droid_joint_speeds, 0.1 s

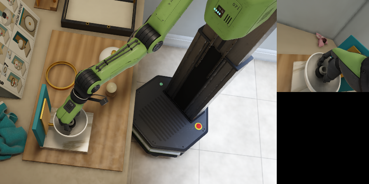R joints 32 -4 62 -58 -6, 663 -110 133, 0 0 -100, 99 11 0, 12, tips -4 27 124, 33 64 125, 6 45 69, -10 42 62. Torso joints 883. Base. Camera 864 253 1357, -37 -23 -90, -76 63 15

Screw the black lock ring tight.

[-0.01, 0.00, 0.01, 0.00, 0.00, 1.00, 0.017, -0.019, -0.002, 0.000, 0.000, 0.000, 0.000, 0.000, 0.000, 0.000, 0.000, 0.000, 0.000, 0.000, 0.000, 0.00]
